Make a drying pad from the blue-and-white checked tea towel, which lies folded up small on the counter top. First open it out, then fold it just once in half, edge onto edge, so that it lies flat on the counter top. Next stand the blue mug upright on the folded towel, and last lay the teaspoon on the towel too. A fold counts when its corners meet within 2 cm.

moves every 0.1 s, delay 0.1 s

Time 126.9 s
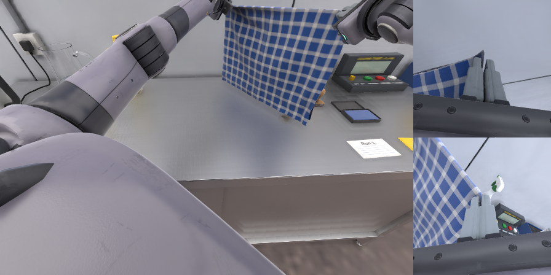C543 R577523376519516597567426499003e569520251 L518522455537512592552415490006e465533343 E542543

hold
hold
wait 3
Re503506500
Re504510502
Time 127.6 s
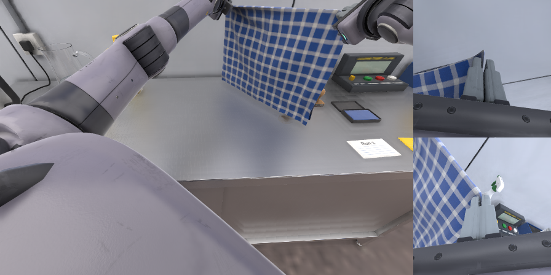C543 R577523376519516597567426499003e569520251 L518522455537512592552415490006e465533343 E542543

Re504511501
R498506497498500500500 L497506498498501500500
R490518492495501501500 L490517492494502500500
R483527487492501501500 L482527487491502500500
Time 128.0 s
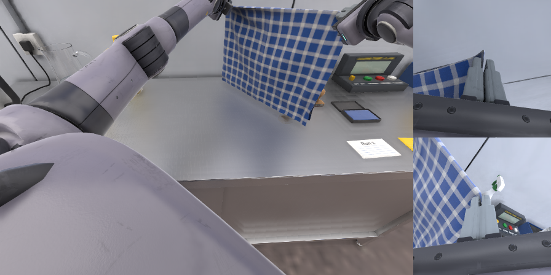C543 R577524376519517597567426500003e571524251 L518523455537513592552415491006e463533343 E542543

R477529483490501501500 L477530483490502501500
R475529480489500502500 L475530480489503501500
R475527480490500502500 L474528479489504501500
R475527480491500502500 L474527479488504500500
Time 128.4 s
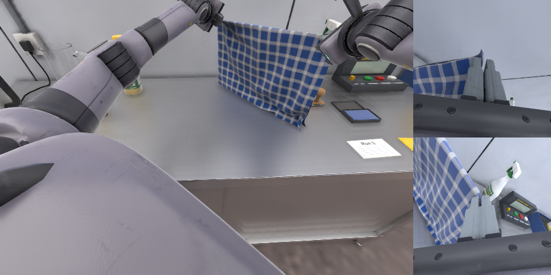C543 R568535369519530593568428509003e577523248 L509534448540526588553415501006e445541345 E542543

R474529480491500503500 L474528480488503500500
R474529480490499503500 L474528480488503500500
R475529481491499503500 L474528480488504500500
R475529481492499503500 L474529480488504500500
